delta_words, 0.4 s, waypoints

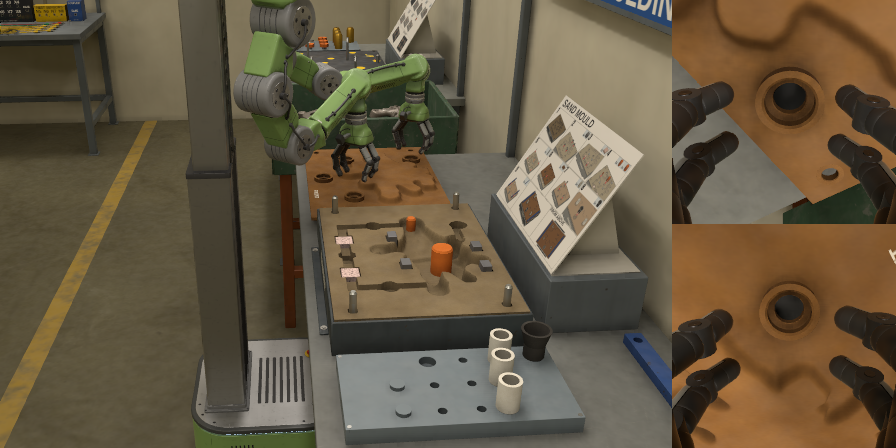R 55 769 1933, 0 100 0, -84 0 54, 63, tips 18 -39 147, 18 39 146, -18 39 147, -18 -39 146. L 246 799 2238, 0 100 0, -85 0 53, 63, tips 18 39 147, 18 -39 147, -18 -39 147, -18 39 147. Base. Camera 891, 0 43 90, 100 0 0

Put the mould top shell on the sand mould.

R near 4 tipaway 0 open 1t500499500i500500500m500500500r500500500 L up 2 near 4 tipaway 0t500499500i500500500m500500500r500500500 B500509500
